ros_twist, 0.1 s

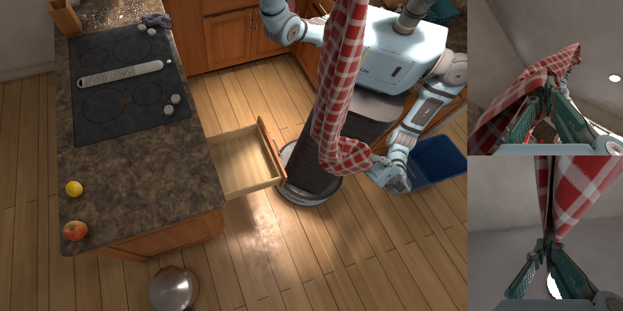R 431 -192 1747, 47 86 20, -88 48 -1, 3. L 446 37 1281, 17 -76 63, -72 33 60, 2. Camera 923 -159 1970, -39 -20 -90, -45 89 0

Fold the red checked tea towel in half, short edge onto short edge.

right_twist: {linear: {x: 0.030, y: -0.132, z: -0.105}, angular: {x: -0.14, y: 0.06, z: 0.05}}
right_gripper: {position: 0.000}
left_twist: {linear: {x: 0.009, y: 0.012, z: 0.072}, angular: {x: 0.35, y: -0.37, z: 0.35}}
left_gripper: {position: 0.000}
